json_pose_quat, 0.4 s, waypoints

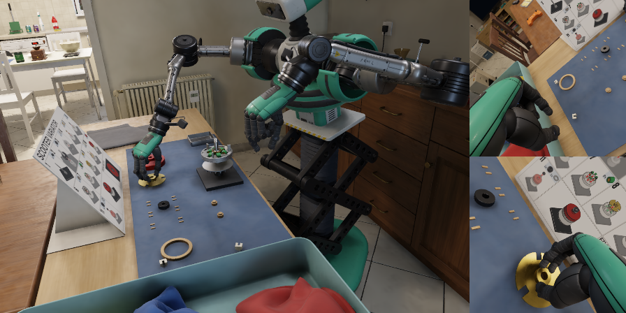R 614 -108 38, 1 1 -100, 97 25 1, 20, tips 15 30 124, 24 65 125, 7 65 125, -10 40 61, -21 39 55. L 489 343 259, 0 0 -100, -94 34 0, 8, tips 15 -30 125, 15 -63 126, 6 -43 74, -10 -41 66, -22 -40 59. Base. Camera 913 922 572, -47 -78 -43, -84 54 -6
{"right": {"position": [0.614, -0.108, 0.038], "rotation": [0.002, 0.610, 0.792, 0.006], "gripper": 0.020, "thumb": [0.015, 0.030, 0.124], "index": [0.024, 0.065, 0.125], "middle": [0.007, 0.065, 0.125], "ring": [-0.010, 0.040, 0.061], "little": [-0.021, 0.039, 0.055]}, "left": {"position": [0.489, 0.343, 0.259], "rotation": [0.001, 0.574, -0.819, -0.001], "gripper": 0.008, "thumb": [0.015, -0.030, 0.125], "index": [0.015, -0.063, 0.126], "middle": [0.006, -0.043, 0.074], "ring": [-0.010, -0.041, 0.066], "little": [-0.022, -0.040, 0.059]}, "base": [0.000, 0.000, 0.000]}

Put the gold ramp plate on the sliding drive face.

{"right": {"position": [0.602, -0.101, 0.067], "rotation": [-0.001, 0.607, 0.795, 0.004], "gripper": 0.005, "thumb": [0.016, 0.042, 0.120], "index": [0.023, 0.058, 0.123], "middle": [0.006, 0.058, 0.122], "ring": [-0.010, 0.041, 0.057], "little": [-0.021, 0.040, 0.052]}}
